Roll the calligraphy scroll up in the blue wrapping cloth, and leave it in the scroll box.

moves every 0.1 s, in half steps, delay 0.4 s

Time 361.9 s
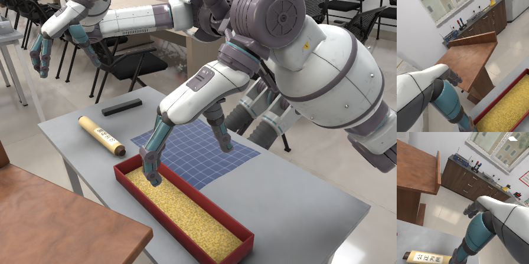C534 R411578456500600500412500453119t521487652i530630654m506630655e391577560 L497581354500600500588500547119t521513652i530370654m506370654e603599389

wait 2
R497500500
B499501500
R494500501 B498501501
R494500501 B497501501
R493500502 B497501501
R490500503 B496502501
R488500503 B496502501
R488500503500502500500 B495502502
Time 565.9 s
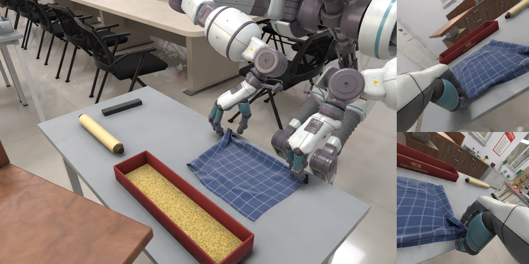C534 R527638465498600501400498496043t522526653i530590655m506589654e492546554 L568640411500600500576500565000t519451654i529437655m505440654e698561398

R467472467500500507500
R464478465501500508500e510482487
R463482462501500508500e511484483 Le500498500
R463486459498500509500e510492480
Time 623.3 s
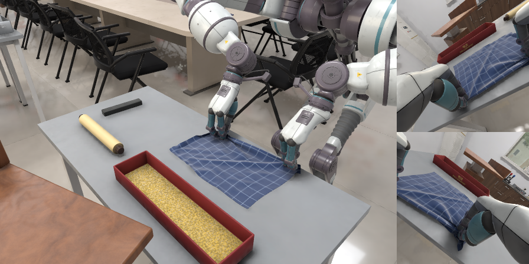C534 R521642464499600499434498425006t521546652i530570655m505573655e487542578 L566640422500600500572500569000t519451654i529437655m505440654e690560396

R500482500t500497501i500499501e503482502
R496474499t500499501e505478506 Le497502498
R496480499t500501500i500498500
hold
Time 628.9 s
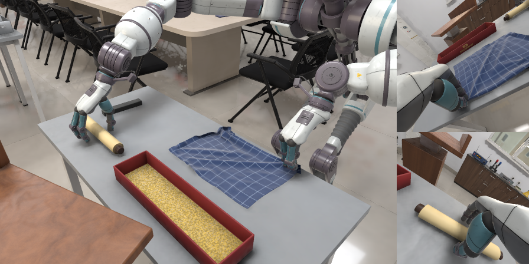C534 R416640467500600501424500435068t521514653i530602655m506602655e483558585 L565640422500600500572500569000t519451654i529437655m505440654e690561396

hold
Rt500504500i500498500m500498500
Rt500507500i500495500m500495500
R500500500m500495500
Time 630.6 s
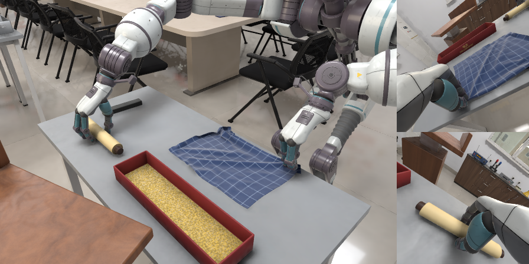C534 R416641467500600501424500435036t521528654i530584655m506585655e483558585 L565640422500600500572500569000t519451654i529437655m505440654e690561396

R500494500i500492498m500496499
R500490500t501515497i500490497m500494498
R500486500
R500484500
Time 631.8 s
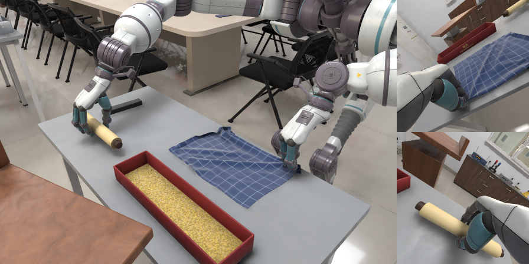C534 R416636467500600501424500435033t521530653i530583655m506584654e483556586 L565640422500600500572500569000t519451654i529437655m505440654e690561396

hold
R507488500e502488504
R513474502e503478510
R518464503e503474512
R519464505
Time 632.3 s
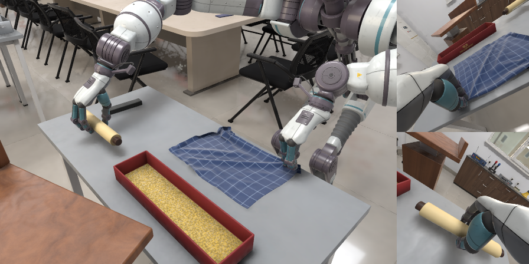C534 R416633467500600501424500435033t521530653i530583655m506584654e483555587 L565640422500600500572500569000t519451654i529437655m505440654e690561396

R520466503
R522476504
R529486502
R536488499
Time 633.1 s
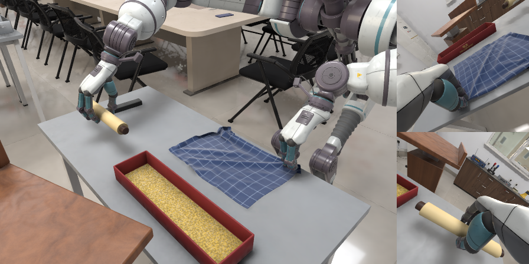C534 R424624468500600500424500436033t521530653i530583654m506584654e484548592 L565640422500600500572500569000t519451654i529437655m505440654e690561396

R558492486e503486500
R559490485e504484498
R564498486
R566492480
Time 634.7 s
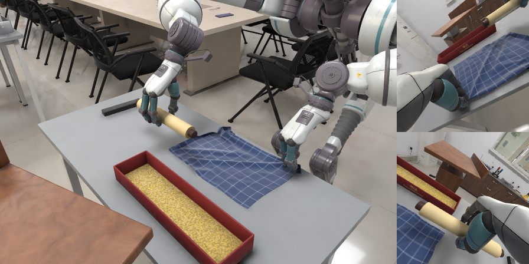C534 R475620454500600500424500436032t521530653i530582654m506584654e487538584 L565640422500600500572500569000t519451654i529437655m505440654e690561396

R564502468e511492456
R561504469e511494456
R557508471e511498456
R552504472e511496458
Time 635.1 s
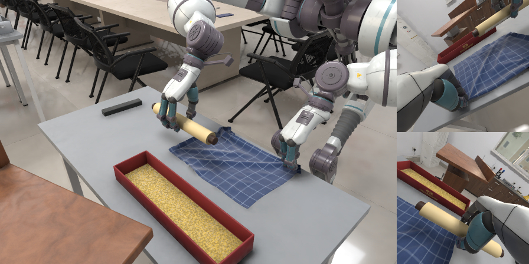C534 R491621446500600500424500436032t522530653i530582654m506584654e489536572 L565640422500600500572500569000t519451654i529437655m505440654e690561396

R551510476e512500461
R548508476e512498464
R543508480
R540504480
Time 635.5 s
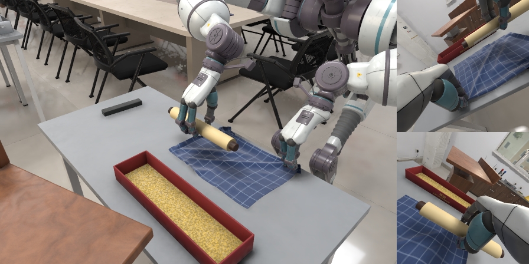C534 R503621440500600500424500436032t522530653i530582654m506584654e491535565 L565640422500600500572500569000t519451654i529437655m505440654e690561396

R538510483
R536516482
R532524484e509506472
R528532489e508510473
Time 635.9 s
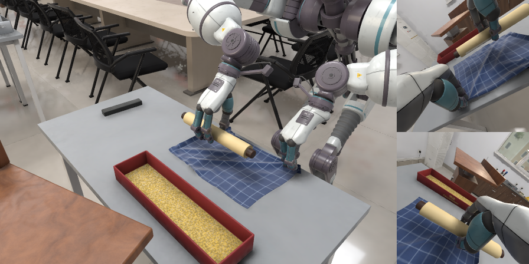C534 R513623435500600501424500435032t522530653i530582654m506583654e494535556 L565640422500600500572500569000t519451654i529437655m505440654e690561396

R519536495e502518481
R513536500e500520487 Le500502500
R504530501e499518492
R502530501e498514496
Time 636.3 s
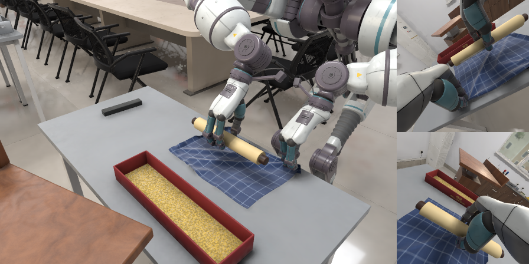C534 R521627432500600501424500435032t522530653i530582654m506583654e496537550 L565640422500600500572500569000t519451654i529437655m505440654e690561396

R498512499
hold
R500496500
hold
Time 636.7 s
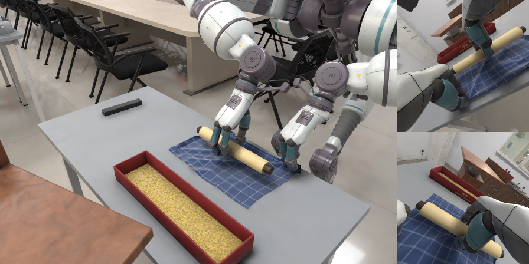C534 R524636431500600501424500435032t522530653i530582654m506583654e496541546 L565640422500600500572500569000t519451654i529437655m505440654e690561396

hold
R500504500
R499508502
R499510502
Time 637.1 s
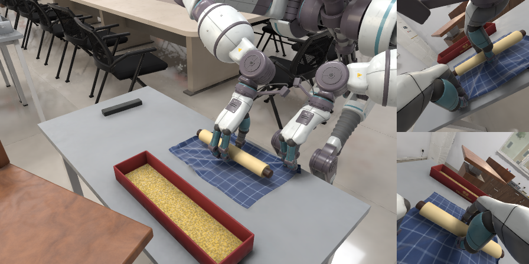C534 R524637431500600501424500435032t522530653i530582654m506583654e496542546 L565640422500600500572500569000t519451654i529437655m505440654e690561396

R499510502
R499512502
R499510502
R499506502
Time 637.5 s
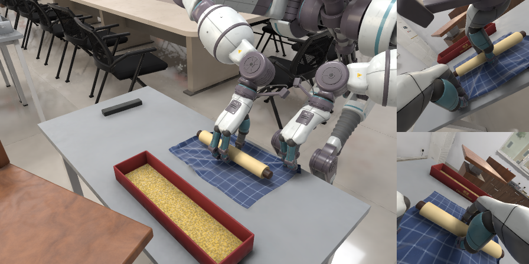C534 R524638431500600501424500435032t522530653i530582654m506583654e496543546 L565640422500600500572500569000t519451654i529437655m505440654e690561396

R500504500
hold
hold
hold
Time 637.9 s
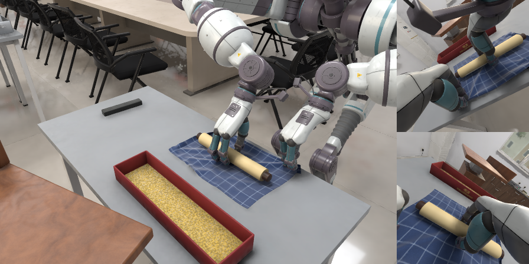C534 R523641431500600501424500435032t522530653i530582654m506583654e496544546 L565640422500600500572500569000t519451654i529437655m505440654e690561396

Rt501513497i499492498m500497499
R502500501t500504499i499501500m500503500
Rt500494500i500509500m500509500
Rt500490500i500512500m500510500
R499500502t500489500i500510500m500508500
Rt500495500i500505500
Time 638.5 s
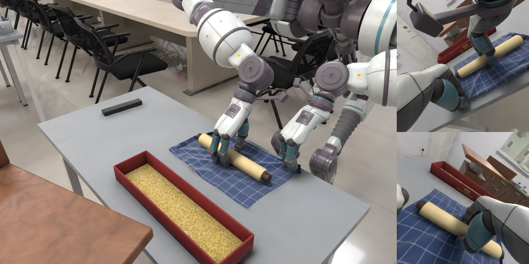C534 R523641431500600501424500435033t522530653i530584655m506585654e496545546 L565640422500600500572500569000t519451654i529437655m505440654e690561396

Ri500501500
hold
hold
hold
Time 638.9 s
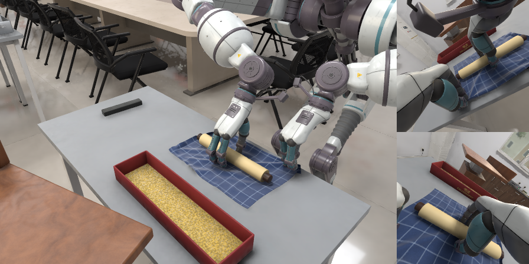C534 R523641432500600501424500435054t522521653i530595655m506595654e496545546 L565640422500600500572500569000t519451654i529437655m505440654e690561396

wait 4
R500498500
R502494501
R502488501
R501484498
R500480500e502484504
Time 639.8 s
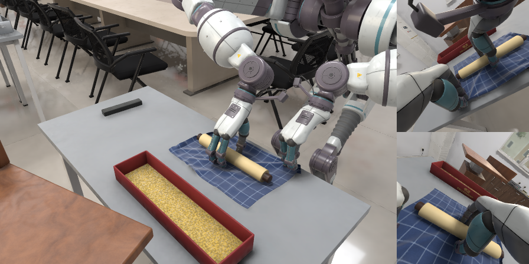C534 R523641432500600501424500435055t522520653i530596655m506595654e496545546 L565640422500600500572500569000t519451654i529437655m505440654e690561396

R500474500e504478505
R500468500
R500468500
R498472499
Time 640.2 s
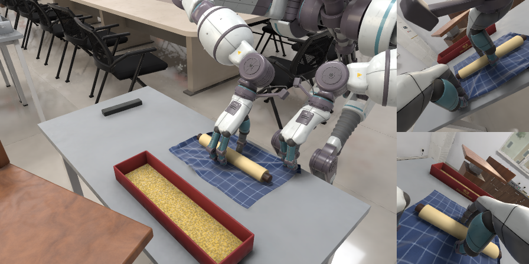C534 R524638432500600501424500435055t522520653i530596655m506595654e496543546 L565640422500600500572500569000t519451654i529437655m505440654e690561396

hold
R500498500
hold
hold
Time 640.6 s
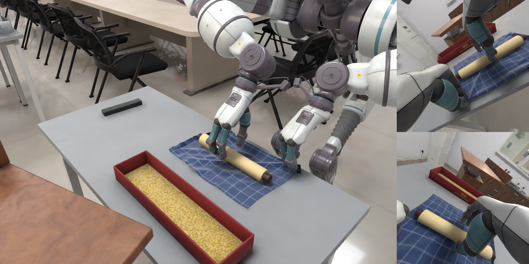C534 R523631432500600500424500436055t522520653i530596655m506595654e496539548 L565640422500600500572500569000t519451654i529437655m505440654e690562396

R498496509500498500500t500504500i500496500m500497500
R498492519t500507500i500493500m500493500
R496488525498498499500t500510500i500490500m500490500
R495488529498498499500t500511500i500490500m500489500e491488531
R495490534500496500500t500510500i500495500m500495500e491486536
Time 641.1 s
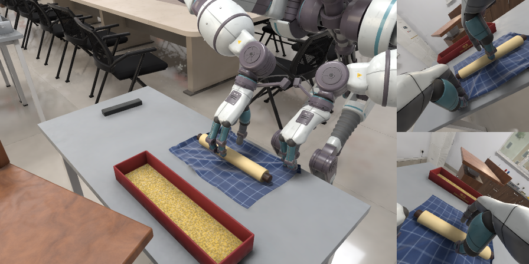C534 R523631432500600501424500435053t522521653i530595655m506595654e496539549 L565640422500600500572500569000t519451654i529437655m505440654e690562396

R497490538500496500500t500502500i500495500m500495500e489490537
R497494540500496500500t500502500i500496500m500496500e487496540
R497498543500496500500t499500500i500498500m500499500e489496542
R499504547500496500500t500506499i500496499m500498499e490496543
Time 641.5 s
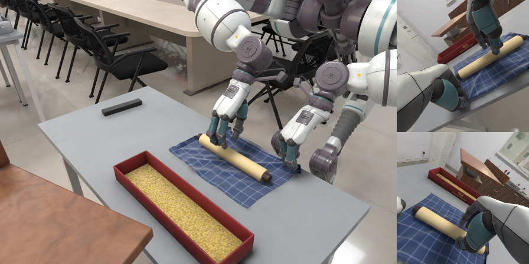C534 R523629437500600500425500434031t522532653i530584655m506584654e494538554 L565640422500600500572500569000t519451654i529437655m505440654e690562396

R501504548500496500500t500501500i500499500m500499500
R505506549500496500500t500502500i500498500
R508508549500496500500t500506499i500495499m500498500
R509512544500496500500t500499500i501500500m499500500
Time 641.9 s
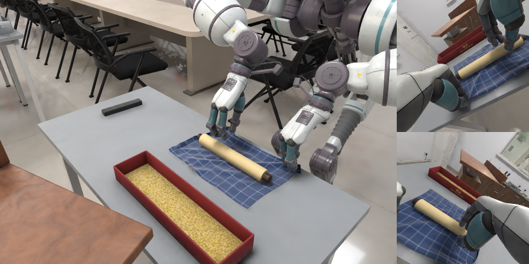C534 R522628448500600499427499431023t521536653i530579654m506580654e491536565 L565640422500600500572500569000t519451654i529437655m505440654e690562396

R510514540i500503500m500501500e494502528
R507518533t500497501m500501500
R507522528
R506530522
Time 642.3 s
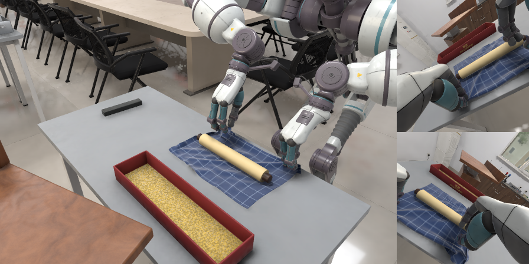C534 R523630458499600498430498429016t522540652i530576654m506578654e489537574 L565640422500600500572500569000t519451654i529437655m505440654e690562396

R505528514
R501526506 L500500500
R500522500e498508496
R500514500
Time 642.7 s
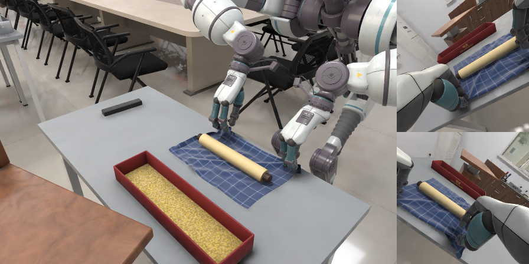C534 R525634464499600499430499429022t521537653i530579654m506579654e487540577 L565640422500600500572500569000t519451654i529437655m505440654e690561396

hold
hold
hold
R500506500
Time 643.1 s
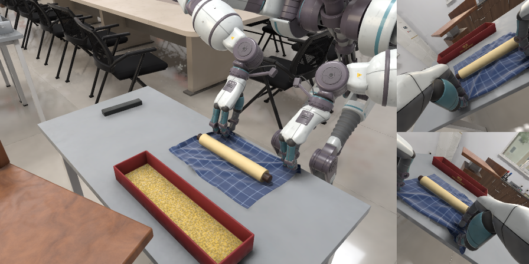C534 R525639465499600499430499429022t521537653i530580654m506579654e487542577 L565640422500600500572500569000t519451654i529437655m505440654e690561396

R500512500
R502514501
R502512501
R500508503
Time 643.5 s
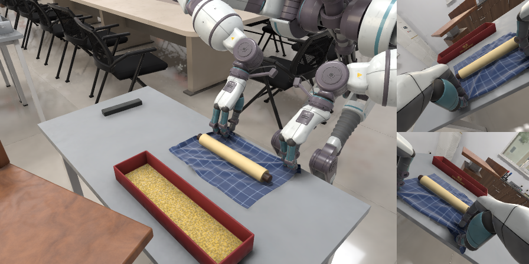C534 R525639465499600499430499429022t521537653i530580654m506579654e487542577 L565640422500600500572500569000t519451654i529437655m505440654e690562396

R499506502
Rt500499500
hold
Rt499499500
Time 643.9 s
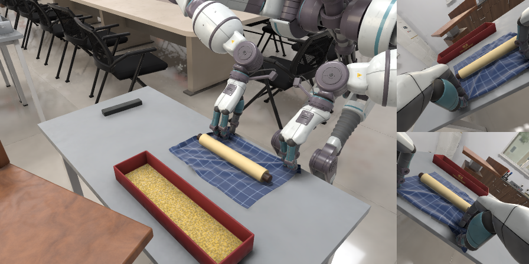C534 R525641466499600499430499429021t522537653i530580654m506579654e487544576 L565640422500600500572500569000t519451654i529437655m505440654e690562396

Rt499499500
Rt499501500m500499500
Rt500504500i500496500m500496500 L503500502
L506502505
Rt500504500i500496500m500496500 L507502508
R498504499t500505500i500496500m500496500 L507502508
Rt500505500i500496500m500496500 L506500505
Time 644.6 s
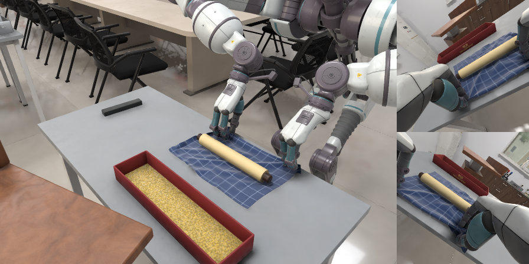C534 R525642466500600499430499429021t522537653i530579654m506579654e486544576 L566640422500600500572500569000t519451654i529437655m505440654e690562396

Rt500506499i500496500m500495500 L505500504
Rt500507499i500496500m500495500
Ri500496500m500495500
Rt500505500i500496500m500495500
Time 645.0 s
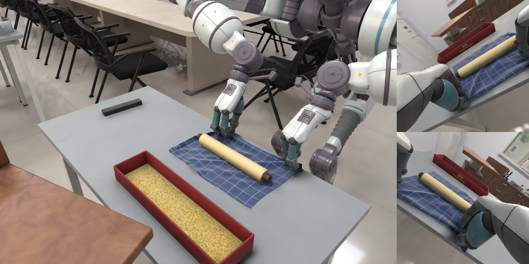C534 R525641466500600499430499429014t522540654i530575654m506574654e486544576 L567640423500600500572500569000t519451654i529437655m505440654e691562396

Rt500505500i500495500m500495500
Rt500505500i500495500m500495500
Rt500507500i500495500m500496500
Rt500508499i500494499
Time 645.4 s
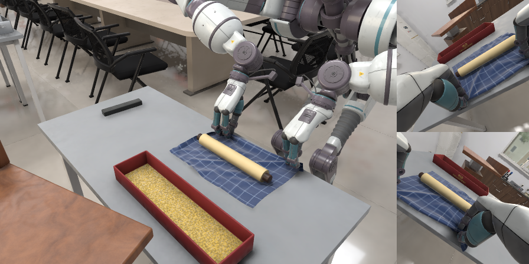C534 R525642466500600499430499429002t522545653i530569655m506567654e486544576 L568640424500600500572500569000t519451654i529437655m505440654e692562396

Rt500507499i500496499
Rt501516495i500490497m500495498
Rt502527490i499483493m501492496
R498500499t503534485i498478490m501490494 L498494499
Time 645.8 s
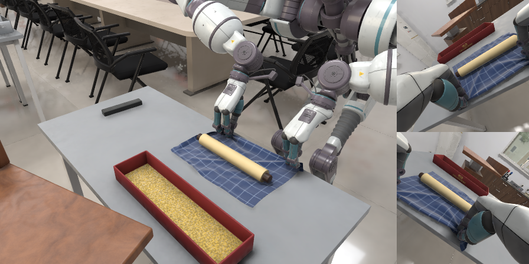C534 R525641466500600499430499429000t522547655i530565656m506562655e487544576 L568640424500600500572500569000t519451654i529437655m505440654e692562396

R498492499m501491495 L495486496
R497484498 L494482495
R497480498e503482502 L494478495500502500500
R495478496 L494476495
R495476496501500498500 L491476496500502500500
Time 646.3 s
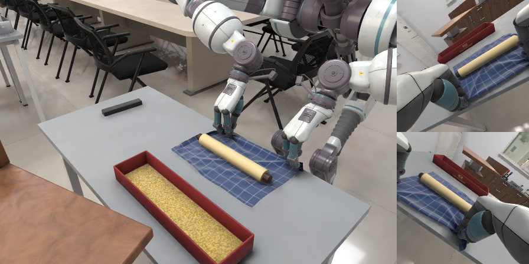C534 R525641465500600499430499429000t522549654i532564655m506559654e487544577 L567639424500600500572500569000t519451654i529437655m505440654e692562396

R494478495 L488478493e496498499
R489476492501500498500 L484474491
R487476490 L484474488501500498500
R486474489501500498500 L481470485
